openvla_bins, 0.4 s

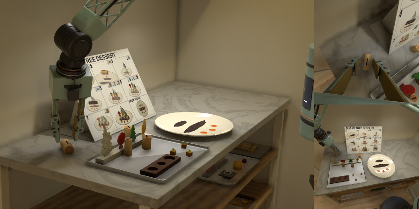R -296 94 1709, -15 82 55, 94 -6 35, 47. Base. Camera 608, 4 -96 -26

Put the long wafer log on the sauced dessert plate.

128 136 131 128 128 130 72 128 128 128
